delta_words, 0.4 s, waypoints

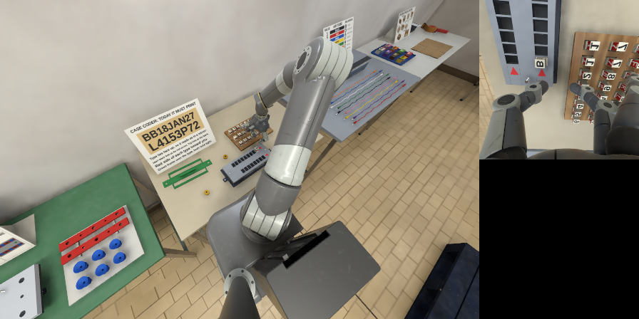R 112 771 638, -1 100 1, -61 -1 79, 40, tips 0 -33 176, 30 121 160, 0 30 178, -30 118 163. Base. Camera 872, 0 85 53, 100 0 0

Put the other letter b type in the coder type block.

R right 17 down 6 away 151 cw 1 open 1t500500500i500503497m500500500r500507494 B500500500
